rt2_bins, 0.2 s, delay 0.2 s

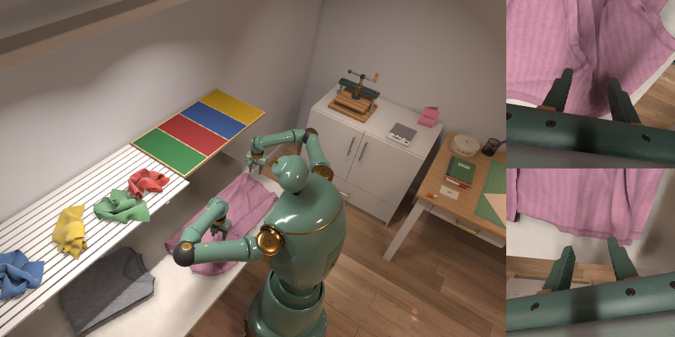R 487 -260 876, 0 0 -100, 94 34 0, 44. L 371 204 880, -3 0 -100, -97 -22 3, 47. Base. Camera -234 966 2302, 37 -61 -70, -81 -58 8

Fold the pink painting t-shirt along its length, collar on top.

0 128 128 128 128 128 128 153 128 128 128 128 127 128 147 128 128 128
